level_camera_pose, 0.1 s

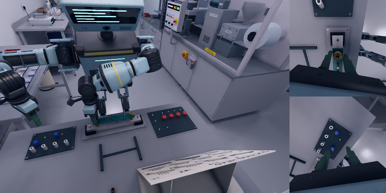R -472 506 413, 0 100 0, -88 0 47, 52. L -227 558 483, 0 100 1, -7 -1 100, 35. Base. Camera 657, 4 63 77, 100 -6 0
R382626353500600500412500547052 L443640371500600501493499600035 B500500500

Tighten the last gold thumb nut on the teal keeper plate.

L443640371500600501501499600000
